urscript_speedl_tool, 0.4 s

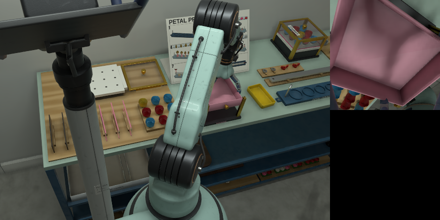R 287 910 927, 0 100 -2, 31 -2 -95, 142, tips 0 -88 142, 80 44 139, -80 44 139. Base. Camera 1030, 5 75 66, 100 -7 0

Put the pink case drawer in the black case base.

speedl(in_tool([0.003, -0.002, 0.026, 0.00, 0.00, 0.02]), a=5)
rq_move(0)
set_thumb([0.000, 0.000, 0.000])
set_index([0.000, 0.000, 0.000])
set_middle([0.000, 0.000, 0.000])
set_base([0.000, 0.000, 0.000])
